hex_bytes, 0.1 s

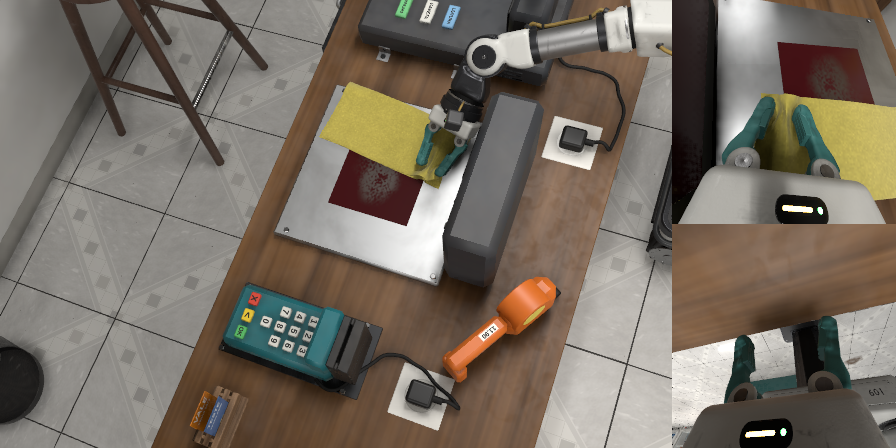R 392 1203 911, 0 100 0, 36 0 93, 72. L -15 1224 585, -49 59 -64, -80 0 60, 20. Camera 1256, -13 92 37, 99 14 0

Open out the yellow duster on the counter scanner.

80080080080080080000080D8067FB800800800B76
